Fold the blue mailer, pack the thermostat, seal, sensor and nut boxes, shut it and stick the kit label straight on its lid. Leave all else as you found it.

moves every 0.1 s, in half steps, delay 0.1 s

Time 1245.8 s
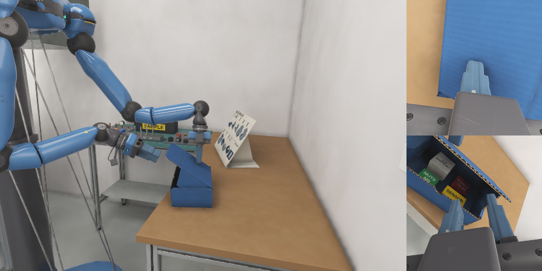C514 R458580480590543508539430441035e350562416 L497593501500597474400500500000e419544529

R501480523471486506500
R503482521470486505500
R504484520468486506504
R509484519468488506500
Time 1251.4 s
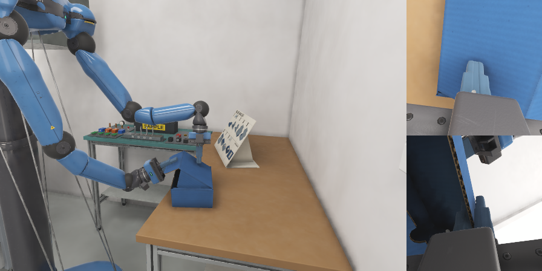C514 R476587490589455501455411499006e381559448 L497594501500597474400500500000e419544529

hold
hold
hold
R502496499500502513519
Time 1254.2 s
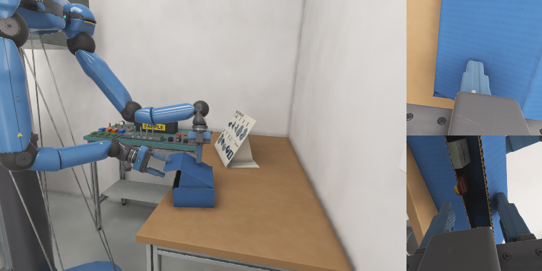C514 R465596489593536501536407500060e361563427 L497594501500597474400500500000e419544528

R504516499500500516500
R507516499500502516500
R508514501499500514500
R507514502499500514500
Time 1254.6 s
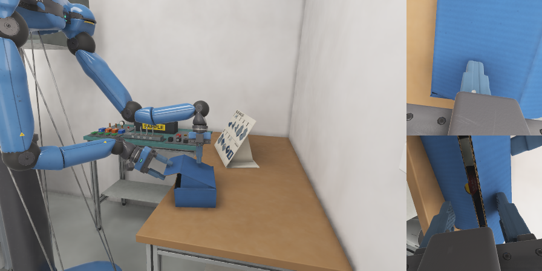C514 R466600489588547500547412500060e362563429 L497594501500597474400500500000e419544528

R508512501500500516500
R510510499502500514500
R508506501500500513500
R508504501499500511500
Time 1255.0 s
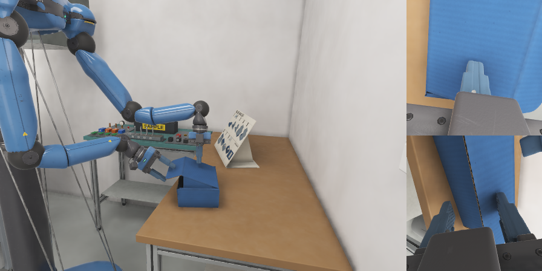C514 R468602489583556501556417499060e364563431 L497594501500597474400500500000e419544528

R508504501499500511500
R507504499499500511500
R507502499499500508500
R507502499500500506500
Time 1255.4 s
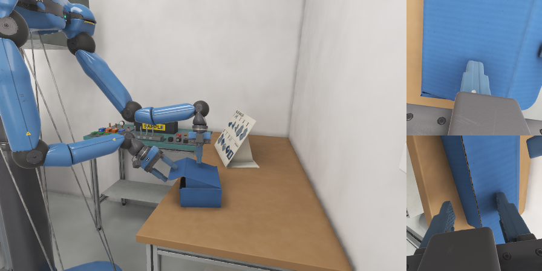C514 R470603489578562500562422500060e366563433 L497594501500597474400500500000e419544528

R504502499501500504500
R502502499500500503500
hold
R500500500
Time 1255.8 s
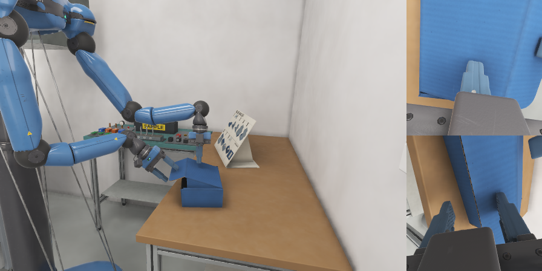C514 R470603489577564501564423500060e367563434 L497594501500597474400500500000e419544528

hold
hold
hold
R497500500 L497498500 B501500500
R493500501 L492498499 B503500500
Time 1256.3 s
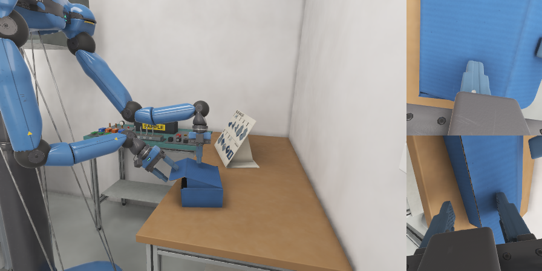C514 R470603489577564500564423500060e367563434 L497594501500597474400500500000e419544528

R487502500 L487500500 B506500500
R483502499 L484502500 B509500500
R479502500 L479502500 B511500500
R477502501 L476502500 B513500500
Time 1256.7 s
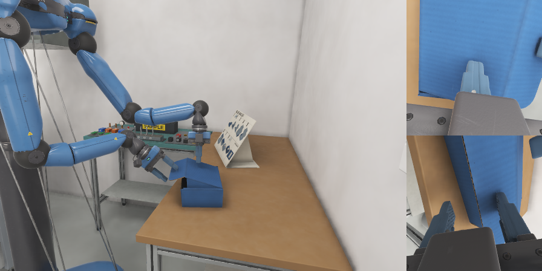C514 R470603489577564500564423500060e368563432 L497593501500597474400500500000e419546529

R476500500 L473500499 B514500500
R473500499 L473500499 B514500500
R473502499 L473500499 B514500500
R474502501 L474500501 B513500500
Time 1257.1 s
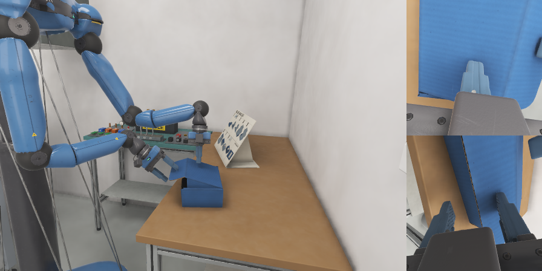C514 R470603489577564500564423500060e371563429 L497594501500597474400500500000e419550529

R477500501 L474500501 B512500500
R482500500 L480498501 B510500500
R486500499 L484500500 B507500500
R492500499 L492500499 B504500500
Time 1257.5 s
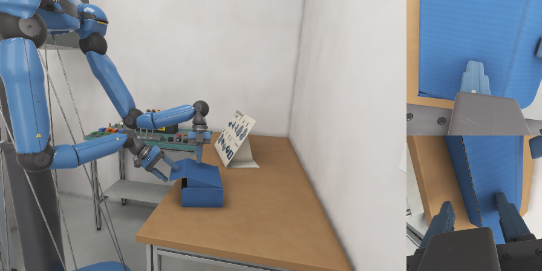C514 R470603489577564500564423500060e374563427 L497594501500597474400500500000e420552530

hold
L497498500
hold
hold
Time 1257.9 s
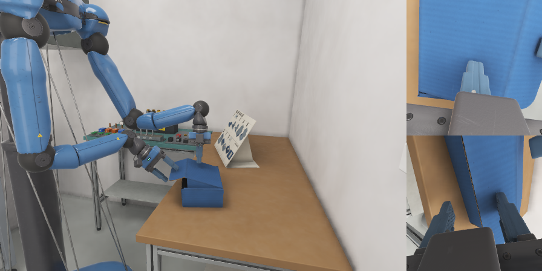C514 R470603489577564500564423500060e375563426 L497594501500597474400500500000e420553530

hold
R503496500500500500493 L529500494
R506494500500500500487 L558500487
R507494502 L569500482500500497500
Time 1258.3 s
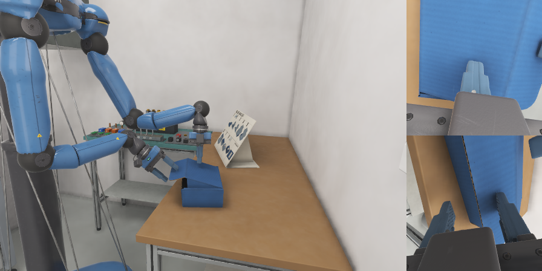C514 R470603489577564500564423500060e375563426 L499594500499597474400499500000e422552529

R506496500500500500486 L568504481
R506494500 L563508478500498497500
R507494499500500500494 L560512475
R506494500 L556522473
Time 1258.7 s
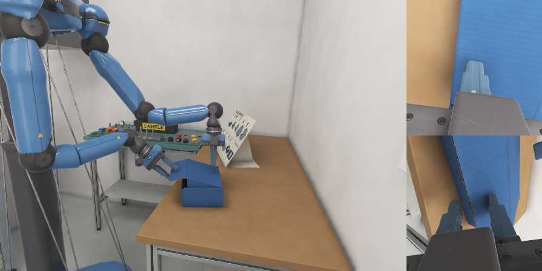C514 R471601489577564500564423500039e376563427 L514595496500597474400500500000e435542526

R504494499500500500493 L550532473499498496500
R506494500 L536546474500498494500
R503494500 L520554477500498494500
R501496502 L500544482
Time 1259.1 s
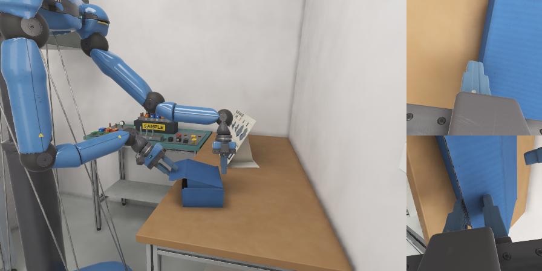C514 R473600489577564501564423500026e376563428 L525602490502597474400502499000e446531522

L485528489499498496500
R500500500 L488514495
hold
hold
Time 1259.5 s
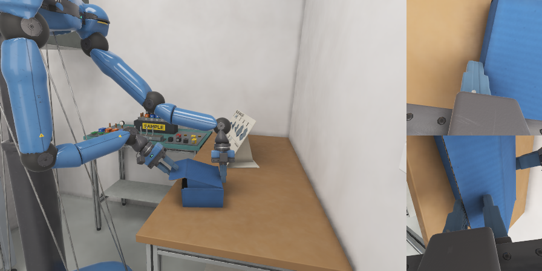C514 R473600489577564501564423500026e376563428 L524609487505596474400505497000e445532521

hold
hold
R502500499500498497500
R503500497499498493500
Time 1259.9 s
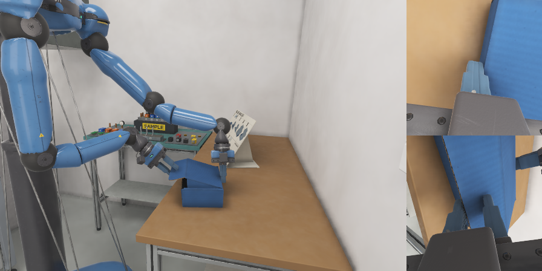C514 R473600489577564501564423500026e376563428 L524609487505596474400505497000e445532521

R506500498498500489500
R507498499500500484500
R510498499501500483500
R511498501501500483500
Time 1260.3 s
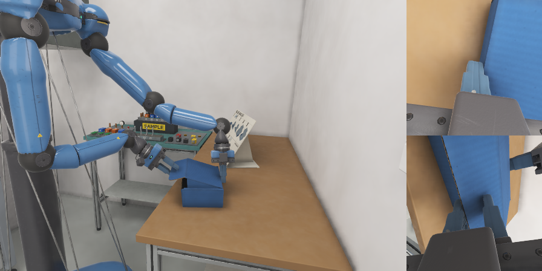C514 R474599489582557501557418501026e375563426 L524609487505596474400505497000e445532521

R513496502500500482500
R514496501500500482500
R514496501500500482500
R516498500500500482500
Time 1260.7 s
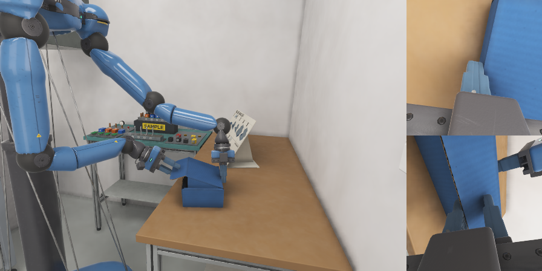C514 R476599489589545501545411501027e375563426 L524609487506596474400505497000e445532521

R516498500500500482500
R517498498501500483500
R517498498500502484500
R517498498500502484500
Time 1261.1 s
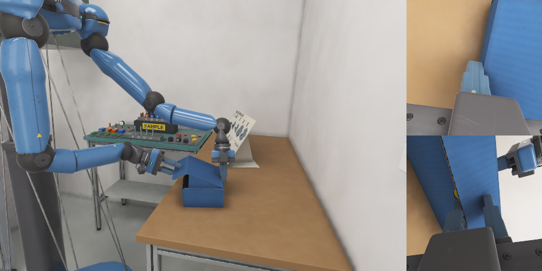C514 R478598489595532502532405501027e375563426 L524609487506596474400506497000e445531521

R517498498501500486500
R517498498500500487500
R517498498500502487500
R517500498501502489500
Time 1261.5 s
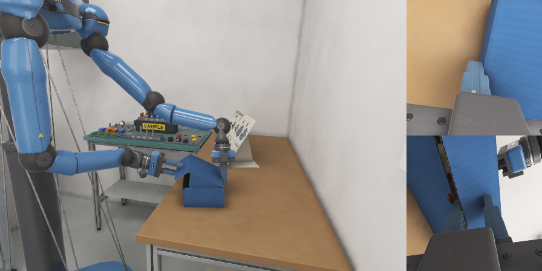C514 R480597489598521502521402501027e376563427 L525609487507596474400506497000e445531521

R516502497500502494500
R513502497500502497500
R511502498
hold
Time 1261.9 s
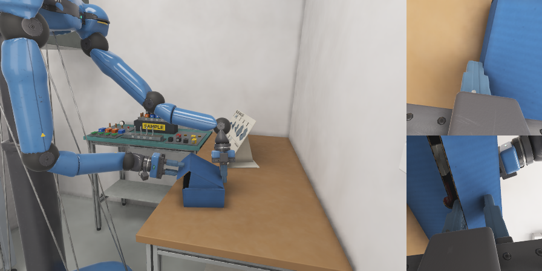C514 R482597489599513502513401500028e377563428 L525609487507596474400506497000e445531521

hold
hold
R510502497500500503500
R513502497
R514502498500500503500
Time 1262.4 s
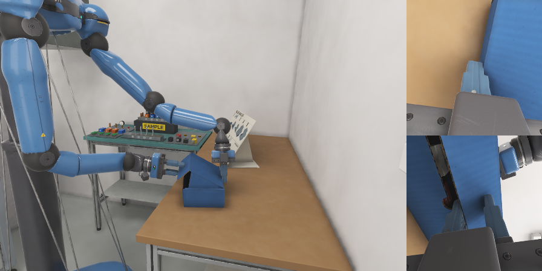C514 R482596489599513502513401500028e377563428 L525609487507596474400506497000e445531521

R516502500501500502496
R516504500500502503509
R516504500499502508515 L492502499500502503500
R514508498500502516500
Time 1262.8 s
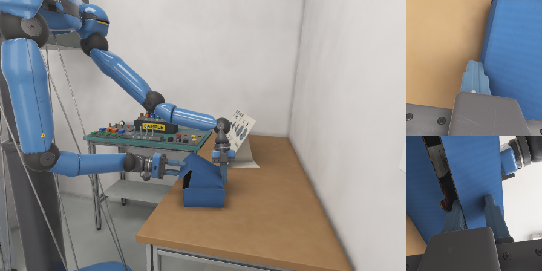C514 R483596489599511503511401500029e377563429 L525609487507596474400506497000e446531521

R513512497500500521505
R513514497499502527500
R513514497499502533500
R514510498499502535500
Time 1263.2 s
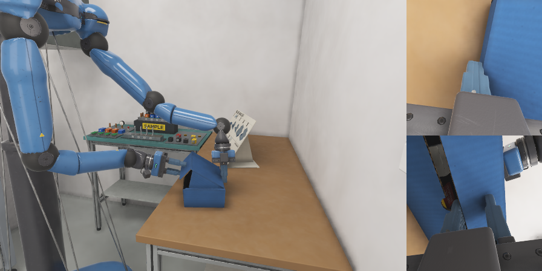C514 R484597489598522503522402500035e377563428 L525609487507596474400507497000e446531521

R507504499499500535505
R502504499499500535500
R500506500499502533511
R500508500499502527500
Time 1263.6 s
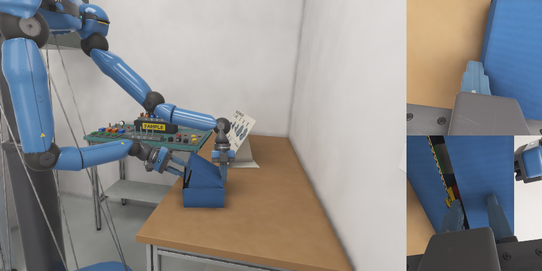C514 R484598489589545503545411501040e378563429 L524609487506596474400506497000e445532521

R500508500500500521504
R500508500500500518500
R500506500500500516500
R502504499499500511500
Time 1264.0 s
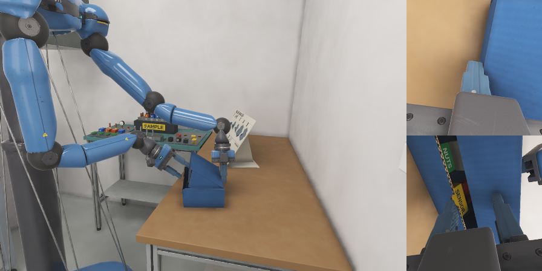C514 R483599489581558502558419502049e379563431 L524609487506596474400506498000e445532521

hold
hold
hold
R503506500
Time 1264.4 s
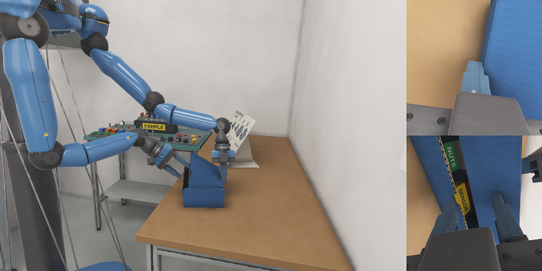C514 R483599489579561502561421502049e380563431 L524609487506596474400506497000e445532521

R503508500
R500512500
R497514500
R497518500
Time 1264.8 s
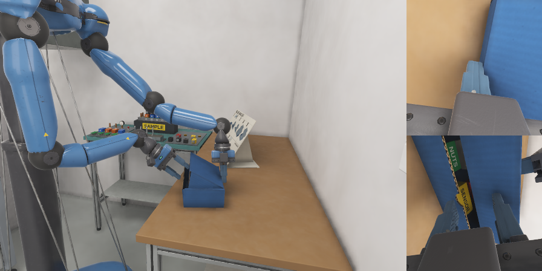C514 R483601489579561502561421502049e380563431 L524609487506596474400506498000e445532521

R494518500
R494518500
R496518498
R496518498
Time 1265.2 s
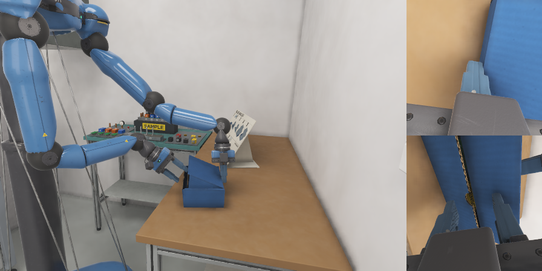C514 R481604489579561502561421502049e379563431 L524609487506596474400506498000e445532521

R497516500
R500514500
R500512500
R500510500
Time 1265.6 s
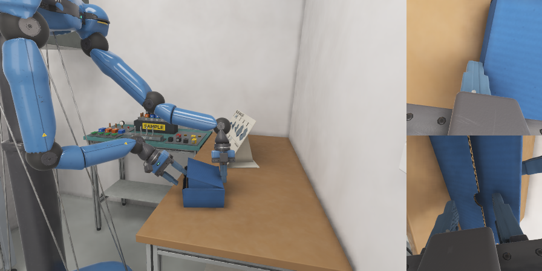C514 R480607489579561502561421502049e378563430 L524609487506596474400506498000e445532521

R500510500
R503506500
R503502500
hold
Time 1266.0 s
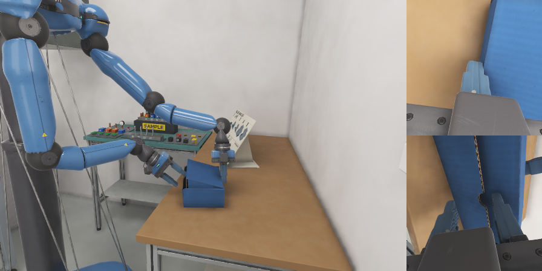C514 R480608489579562502562421502049e378563430 L524609487506596474400506498000e445532521

hold
R490476501499500508478
R479452500500500516469
R483442502500500518500
R493440501500500518468
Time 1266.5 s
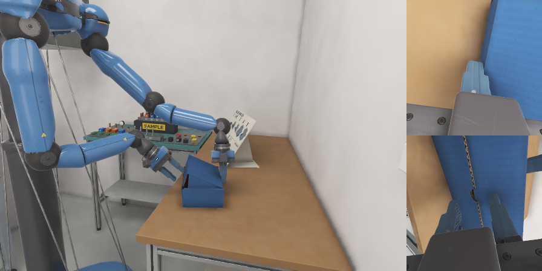C514 R477602489574567502567426502034e378563430 L524609487505596474400505498000e445532521

R511440504500500518500
R528444505500500518487
R542462503499500520500
R550486499499500520500
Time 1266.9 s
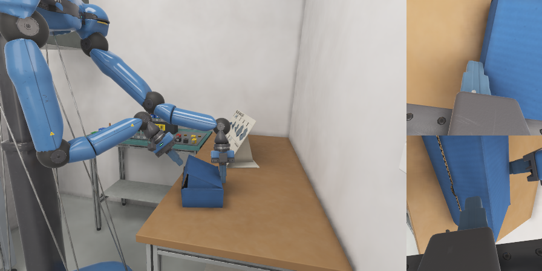C514 R481590489564577502577436502000e384563435 L524609487505596474400505498000e445532521

R552510500499500520500
R548526501499500517500 L500498500
R528528499501500510500
R519530497
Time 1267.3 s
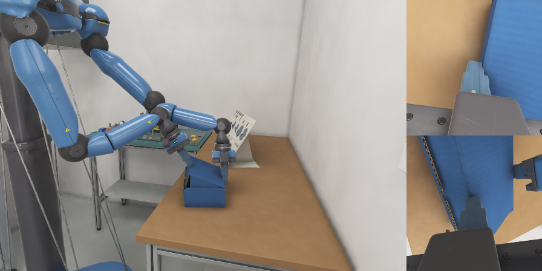C514 R489592490551586502586449503000e395561443 L526609488508596474400508497000e446531521

R514530498
R513526500
R514522501
R514520501
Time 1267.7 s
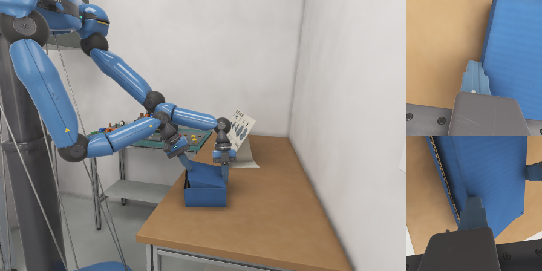C514 R488597489550587501587450502000e396561442 L526609488509596474400508497000e446531521

R514516501
R500512500
hold
hold
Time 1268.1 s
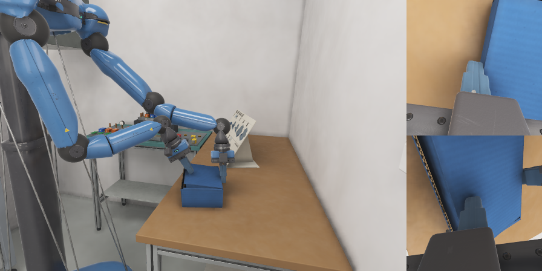C514 R490600489552585502585448502000e395561442 L524609487506596474400505498000e445532521

hold
R497508500
R494514500
R494516500
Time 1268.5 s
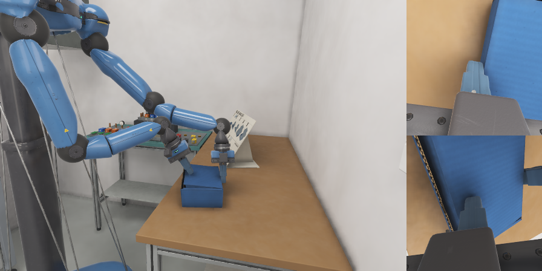C514 R490601489552585502585448502000e395561442 L524609487505596474400505498000e445532521

R497516500
R499514498
R499512498
R499510498
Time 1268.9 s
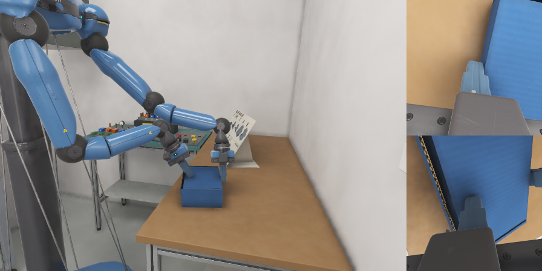C514 R489604489553585502585447502000e394561441 L524609487505596474400505498000e445532521

R499506498
R499504498
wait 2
R495478494 L508480501
R490452488499500498500 L514454504
